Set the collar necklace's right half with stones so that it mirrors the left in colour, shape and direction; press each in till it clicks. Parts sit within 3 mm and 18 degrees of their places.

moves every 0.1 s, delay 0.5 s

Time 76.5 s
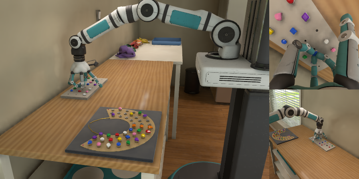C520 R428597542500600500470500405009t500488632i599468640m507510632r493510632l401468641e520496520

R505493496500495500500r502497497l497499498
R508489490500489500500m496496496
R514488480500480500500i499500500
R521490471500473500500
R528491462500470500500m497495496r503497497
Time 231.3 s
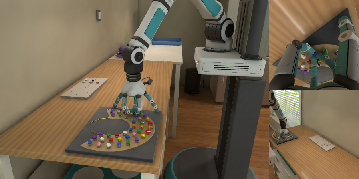C520 R501602467500600500480501402011t500487632i598468640m508511632r492512631l403468641e557463505

R501495501t500499502i512496490m500500501r500500501l488496490
Rt500503501m498497501r502497501
Rt500504501
Rt500505500i504499497m497496500r503496500l496499497
Rt500505500m496495501r504496500
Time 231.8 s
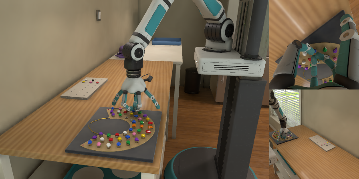C520 R501598467500600500480500402009t500488631i600467639m507510632r492511632l400467639e559461507

Rt500497500m500501500r501500500
R498495505500502500500t500493500m503505499r499504499
R494491511500505500500t500490500m505509500r497507499
R486489523500509500500t500491500m504508499r496507499
R480490534500513500500
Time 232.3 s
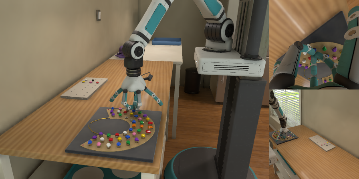C520 R501597467500600500480500402002t500493633i613463629m506507633r493508633l387463629e559460507

R473492544500515500500
R468493551500515501500
R465493555500514501500
R465493556500514500500
R466495555501515500500
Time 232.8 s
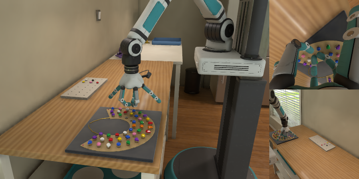C520 R498594472501600500472500404017t500483633i613463629m510513633r491513633l387463629e558459510

R466496555501515500500
R466496555501514501500
R465497555500514501500
R465498555500515500500
R466499555501515500500
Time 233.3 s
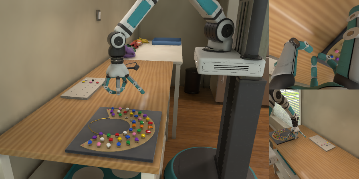C520 R480591499501600499447499415022t500481633i613463629m511515633r489515632l387463629e552459524

R466500555501515501500
R466501555500515501500
R465502555500515501500
R465502555501514501500
R467502553501513500500
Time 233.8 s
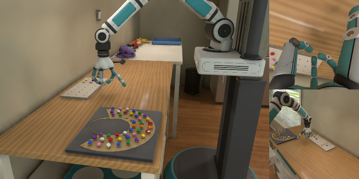C520 R461590528501600499426500433022t500481633i613463629m511515633r489515632l387463629e543466537

R470503550500513500500
R474504542500512501500
R480504532501511501500
R484503526501510501500
R488504521500508502500
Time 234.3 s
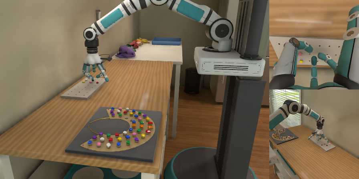C520 R442591558500600500410500456022t500481633i613463629m511515633r489515632l387463629e533482551

R492506515500506503500
R495505509501504502500
R498503505501503502500
hold
R501498501
